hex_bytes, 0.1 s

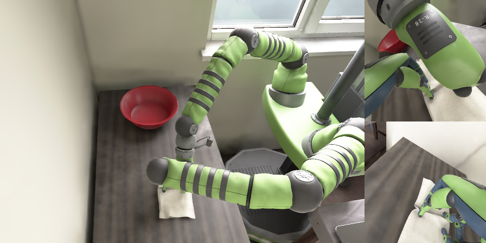R 76 876 484, 0 100 8, 0 8 -100, 0, tips 16 28 146, 15 43 144, 6 35 76. L -3 874 490, 0 100 -7, 0 -7 -100, 13, tips 16 -20 147, 15 -63 144, 6 -33 81. Camera 1703, 5 73 68, 100 -7 0

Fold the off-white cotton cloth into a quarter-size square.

800800800800800800FF88008008008008008008008008007FB7F8821800800800E17800800800800800800800800800
